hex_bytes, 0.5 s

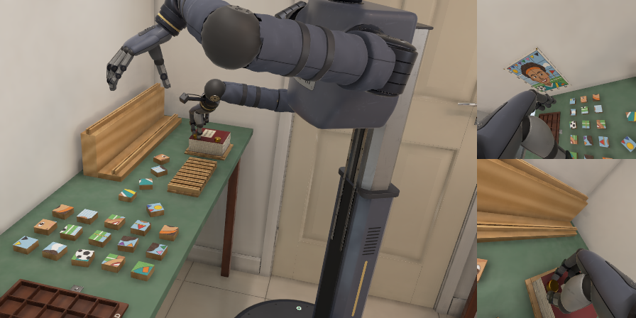R -104 614 1502, 0 100 0, -46 0 89, 9, tips 13 29 125, 17 61 125, 6 45 69, -10 41 62, -21 41 56. L -198 288 979, 0 100 0, 97 0 26, 96, tips 15 12 123, 21 -106 124, 4 -106 125, -13 -107 122, -28 -104 102. Base. Camera 1470, 3 42 91, 100 -8 0

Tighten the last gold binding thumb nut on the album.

800800800800800800D867B575E80F82289B80E800800800800800800800800800800800800800800800000800800800800800800800800800800800800800800800800800800
